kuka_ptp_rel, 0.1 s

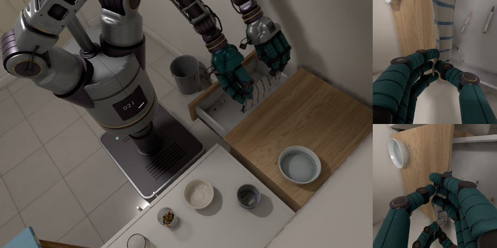R joints -68 71 -4 103 -85 39 -38, 493 395 268, 64 2 -77, -77 0 -64, 0, tips 0 -13 231, 37 -2 232, 0 15 236, -37 5 232. L joints 112 49 64 128 48 -15 -130, 492 601 268, 64 0 -77, -77 0 -64, 0, tips 0 12 232, 37 -2 232, 0 -15 236, -37 0 232. Torso joints 175. Camera 924 -135 1220, -46 22 -86, 65 74 -15

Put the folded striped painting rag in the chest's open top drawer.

R: PTP_REL {A1 0.49, A2 -1.01, A3 0.73, A4 0.57, A5 1.15, A6 -0.03, A7 -1.32}
L: PTP_REL {A1 -0.67, A2 -2.56, A3 -0.92, A4 0.34, A5 2.87, A6 1.12, A7 -1.10}
L: GRIP(0.5)
SET_torso({t1 -1.1})
